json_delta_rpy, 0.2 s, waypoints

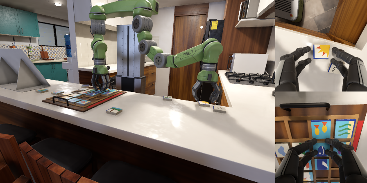R 406 76 996, 0 0 -100, 0 100 0, 20, tips 19 -18 146, 18 18 147, -18 18 146, -18 -18 146. L 298 668 997, 0 0 -100, -24 97 0, 57, tips 18 36 146, 18 -36 146, -18 -36 146, -18 36 147. Base. Camera 1120 675 1225, -87 -42 -26, -44 90 2

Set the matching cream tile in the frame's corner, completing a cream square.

{"right": {"position": {"x": -0.4, "y": 0.1, "z": -0.5}, "rotation": {"roll": 0.0, "pitch": 0.1, "yaw": 0.0}, "thumb": {"thumb_x": 0.0, "thumb_y": -0.3, "thumb_z": -0.5}, "index": {"index_x": 0.0, "index_y": -0.2, "index_z": -0.3}, "middle": {"middle_x": 0.0, "middle_y": 0.0, "middle_z": 0.1}, "ring": {"ring_x": 0.0, "ring_y": 0.0, "ring_z": 0.1}}, "left": {"position": {"x": 0.2, "y": 1.4, "z": -13.3}, "rotation": {"roll": 0.0, "pitch": 0.0, "yaw": 0.1}, "grip": 0.47, "thumb": {"thumb_x": 0.0, "thumb_y": 1.7, "thumb_z": 0.0}, "index": {"index_x": 0.0, "index_y": -1.3, "index_z": 0.0}, "middle": {"middle_x": 0.0, "middle_y": -2.0, "middle_z": 0.0}, "ring": {"ring_x": 0.0, "ring_y": 2.1, "ring_z": 0.0}}, "base": {"forward": 0.0, "left": 0.1, "turn_left": 0.0}}
